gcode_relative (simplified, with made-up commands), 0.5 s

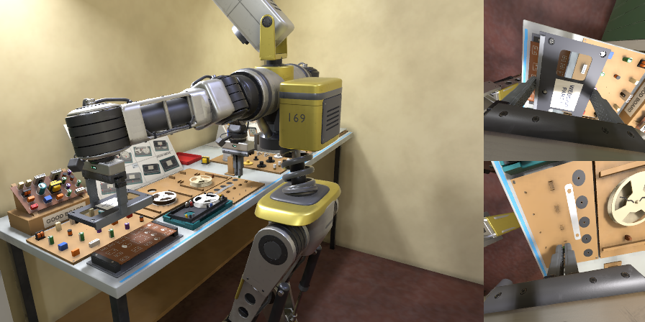R 281 -182 864, 0 0 -100, 100 0 0, 4. L 326 353 931, 0 0 -100, 100 0 0, 101. Base. Camera -421 881 1304, 52 -80 -30, -84 -54 -2

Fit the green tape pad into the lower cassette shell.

T1 G91 G1 X-17.9 Y102.2 Z11.7 A0.0 B0.0 C0.0 S0.0
T2 G91 G1 X0.0 Y0.0 Z0.0 A0.0 B0.0 C0.0 S95.0
